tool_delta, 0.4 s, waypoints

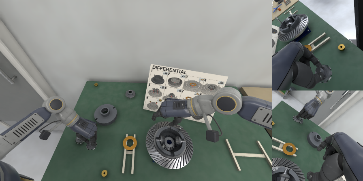R 110 463 249, -16 98 10, -96 -18 24, 38, tips 15 11 124, 15 83 125, 6 43 74, -10 40 66, -21 39 59. L -215 600 211, -2 99 -17, -98 1 20, 2, tips 13 -34 124, 17 -57 125, 7 -44 65, -10 -41 58, -21 -41 52. Base. Camera 711, 0 74 67, 100 0 0

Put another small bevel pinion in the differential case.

R473523488469485536501t500500500i500500500m500500500l501500500 L458444450514524480498t508470486i505530485m500499498r500500499l500500500 B500500500
